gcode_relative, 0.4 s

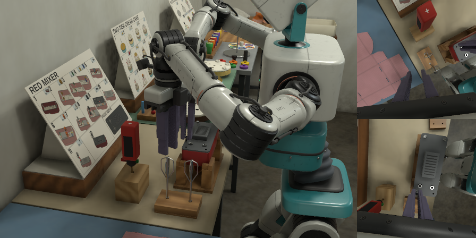R 341 139 988, 1 0 -100, -100 1 -1, 8. L 348 331 1048, 0 0 -100, -35 -94 0, 30. Base. Camera 114 1247 1549, 20 -89 -41, -97 -23 1

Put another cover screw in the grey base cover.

T1 G91 G1 X0.1 Y3.3 Z-8.8 A0.0 B0.0 C0.0 S0.0
